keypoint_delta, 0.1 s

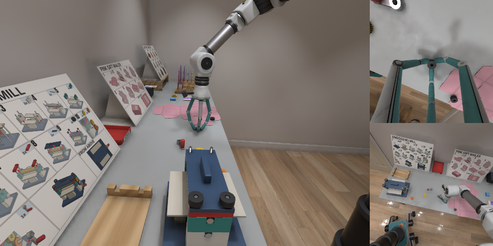R 77 351 789, 0 100 0, 1 0 100, 19, tips 0 -13 199, 13 8 200, -16 10 199. Base. Camera 364, 2 38 92, 100 -5 0

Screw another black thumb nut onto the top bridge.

R500498500501499514501499485t500513495i483490493m517490493 B500500500
